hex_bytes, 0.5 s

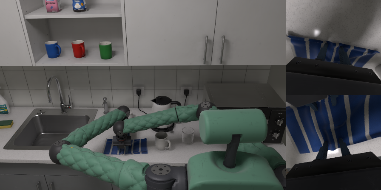R -156 1101 1253, 1 98 18, 100 0 -3, 36. L -153 1102 1360, 0 99 -12, 100 0 -3, 36. Camera 2027, -1 49 87, 100 3 0

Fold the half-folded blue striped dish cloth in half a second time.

7FF7F3801800800800E2B7FB7F98027FD7F9801D92
